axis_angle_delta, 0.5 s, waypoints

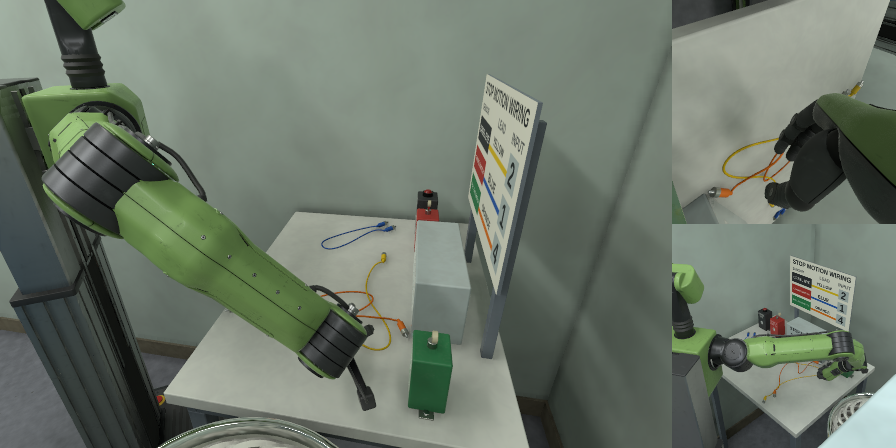R 438 -438 944, 80 47 -38, -60 56 -57, 33, tips 15 23 124, 24 71 125, 6 71 125, -10 40 66. Base. Camera 247 -891 1406, 30 84 -45, 94 -34 -2

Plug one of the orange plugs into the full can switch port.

position: 0.1 1.9 0.5; rotation: 0.26 0.79 -0.56 32.7; gripper: 3.3; thumb: 0.0 0.0 0.0; index: 0.0 0.0 0.0; middle: 0.0 0.0 0.0; ring: 0.0 0.0 -0.1
base: 0.0 0.0 0.0
